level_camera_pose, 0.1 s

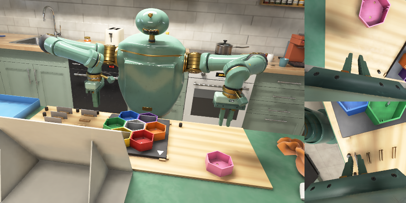R -236 448 899, 2 100 -1, -13 0 -99, 14. L 313 414 723, 0 100 0, -99 0 12, 18. Base. Camera 531, 3 42 91, 100 -6 0
R441612475502600499487500401014 L578604431500600500401500512018 B500500500

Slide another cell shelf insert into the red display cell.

R433615476501600500488500401014
